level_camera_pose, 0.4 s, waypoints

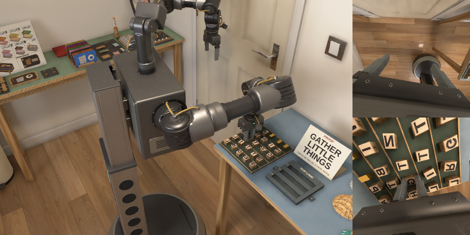R 302 1048 1122, 0 100 0, -92 0 -40, 23. L 159 845 1588, 0 100 0, 36 0 -93, 110. Base. Camera 1070, -3 63 78, 100 4 0
R576762531500600500408500460023 L540711647500600500536500407110 B500500500

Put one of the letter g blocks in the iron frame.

R576761530500600500408500460000
